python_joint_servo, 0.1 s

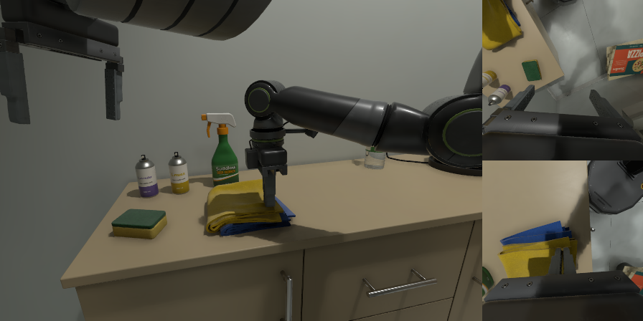R joints 22 -5 82 -5 -104 -35, 515 -165 59, -1 -1 -100, -65 76 0, 4. L joints 58 -5 62 -5 -113 26, 667 102 266, 10 12 -99, -21 97 9, 110. Torso joints 839. Camera 299 244 286, 55 -79 -29, -83 -56 -4
right.servo_j([0.382, -0.090, 1.434, -0.079, -1.814, -0.604])
right.gripper.move(0.004)
left.servo_j([1.006, -0.087, 1.074, -0.085, -1.964, 0.456])
left.gripper.move(0.110)
torso.move(0.839)

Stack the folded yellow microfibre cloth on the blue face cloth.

right.servo_j([0.369, -0.096, 1.452, -0.079, -1.811, -0.601])
right.gripper.move(0.005)
left.servo_j([1.007, -0.087, 1.073, -0.085, -1.963, 0.456])
